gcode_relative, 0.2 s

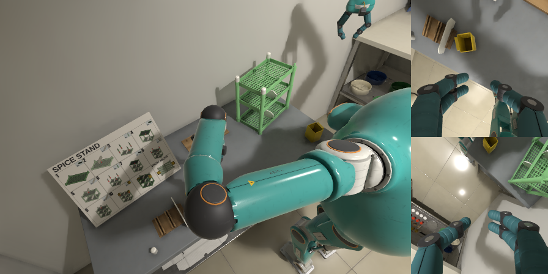R 421 -337 376, 0 0 -100, 73 68 0, 28, tips 0 -23 145, 12 22 146, -12 22 147. L 309 415 204, -1 10 -99, 43 -90 -10, 36, tips 0 27 145, 12 -26 147, -12 -26 147. Base. Camera -89 596 883, 60 -26 -76, -52 -85 -12

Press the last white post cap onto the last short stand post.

T1 G91 G1 X0.0 Y0.0 Z0.0 A0.0 B0.0 C0.0 S27.9
T2 G91 G1 X-6.7 Y44.9 Z-14.4 A0.2 B-0.9 C-2.2 S36.0
